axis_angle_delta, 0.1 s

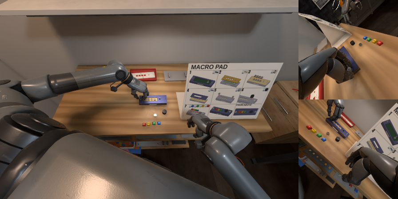R 370 -100 53, -5 -3 -100, 85 52 -6, 31, tips 17 23 123, 26 71 125, 6 71 125, -13 40 67. L 456 221 41, 0 1 -100, -29 96 1, 16, tips 17 -31 124, 25 -63 125, 6 -63 125, -13 -40 66. Head 22 56. Camera 116 27 596, 52 21 -83, 37 -93 0

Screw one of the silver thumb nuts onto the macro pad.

right position: 0.0 0.0 0.0; gripper: 3.1; thumb: 0.0 0.1 0.0; index: 0.0 0.0 0.0; middle: 0.0 0.0 0.0; ring: 0.0 -0.1 -0.1
left position: 0.0 -0.1 0.0; rotation: -0.02 -0.05 1.00 13.0; gripper: 1.6; thumb: 0.1 0.1 0.0; index: 0.0 0.0 0.0; middle: 0.0 0.0 0.0; ring: 0.0 0.0 0.0
